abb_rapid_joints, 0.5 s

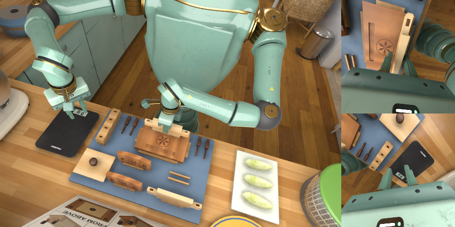R joints 83 56 -76 105 125 -118 34, 452 -290 188, 0 0 -100, 81 -59 0, 34. L joints 73 14 -89 108 107 -113 41, 340 -1 83, 0 0 -100, -100 0 0, 31. Torso joints 429. Base. Camera 755 74 758, -58 -9 -81, -28 96 9
T_ROB_R: MoveAbsJ [82.7,55.8,-76.5,104.8,125.2,-118.0,33.6], vmax, fine, tool0;
T_ROB_R: g_MoveTo 33.6;
T_ROB_L: MoveAbsJ [72.8,13.9,-89.3,108.3,106.7,-112.8,40.7], vmax, fine, tool0;
T_ROB_L: g_MoveTo 30.5;
Set_torso [428.5];
Set_base [0.0,0.0,0.0];

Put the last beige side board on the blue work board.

T_ROB_L: MoveAbsJ [72.9,14.1,-89.3,108.5,106.7,-112.7,40.7], vmax, fine, tool0;
T_ROB_L: g_MoveTo 0.0;
Set_base [0.2,-0.2,0.0];
